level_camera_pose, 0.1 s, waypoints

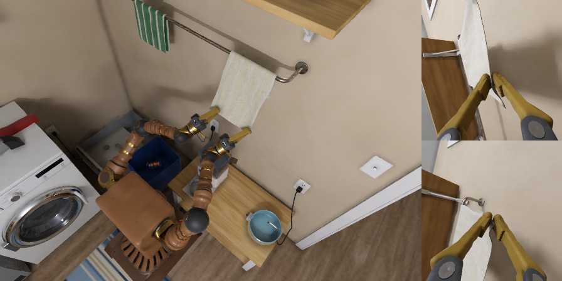R 199 814 618, 76 -58 28, 41 77 48, 2. L 70 814 728, 78 -52 34, 36 83 42, 2. Camera 1998, 4 82 57, 100 -5 0
R550704405576442528541577548002 L518704432578448534536583542002

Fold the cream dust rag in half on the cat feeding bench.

R548709387581458542528589535000 L518712414584463540526592530000
